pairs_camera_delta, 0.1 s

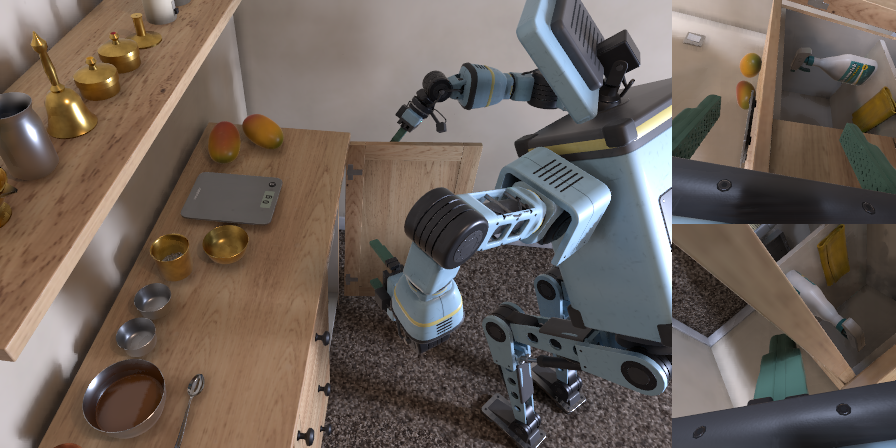R 163 -231 1556, -56 71 43, -32 30 -90, 0. L 89 91 1185, -41 -56 72, 5 77 64, 110. Camera 1687, 0 -71 -71

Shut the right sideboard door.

R: position x=+1 y=+7 z=-7 rotation rx=-0.2 ry=+0.4 rz=+1.0 grip=+1 | L: position x=+0 y=+0 z=+0
